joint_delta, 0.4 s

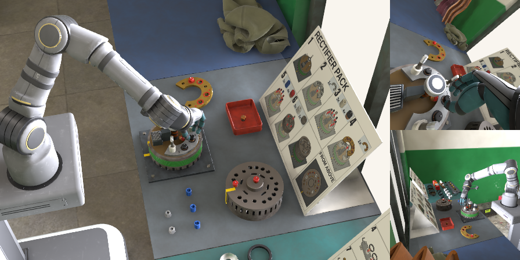R joints 134 -38 105 112 82 66 -103, 491 -25 98, 0 0 -100, 79 61 0, 20, tips 13 23 104, 20 56 105, 5 56 105. Torso joints 495. Base. Camera 315 -1001 1279, 12 64 -76, 98 -21 -2

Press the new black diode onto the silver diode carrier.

R486513477487476511525501t500500500i500500500m500499500
